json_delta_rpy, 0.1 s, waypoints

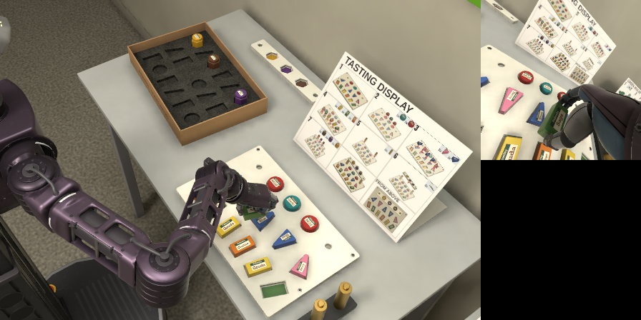R 476 -309 103, 0 0 -100, 96 -29 0, 53, tips 13 6 105, 20 71 105, 5 71 105, -8 36 47, -18 35 43. Base. Camera 82 -838 1119, 34 52 -78, 83 -55 0

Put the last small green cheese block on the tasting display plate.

{"arm": {"position": {"x": -25.5, "y": -77.0, "z": -0.8}, "rotation": {"roll": 0.1, "pitch": 0.0, "yaw": 1.4}, "grip": 0.48, "thumb": {"thumb_x": 0.9, "thumb_y": 20.0, "thumb_z": -2.0}, "index": {"index_x": -0.8, "index_y": -8.4, "index_z": 0.2}, "middle": {"middle_x": 0.5, "middle_y": -10.1, "middle_z": -2.1}, "ring": {"ring_x": -0.1, "ring_y": -0.3, "ring_z": 0.1}, "little": {"little_x": 0.3, "little_y": 0.0, "little_z": 0.0}}, "base": {"forward": 0.0, "left": 0.1, "turn_left": 0.0}}
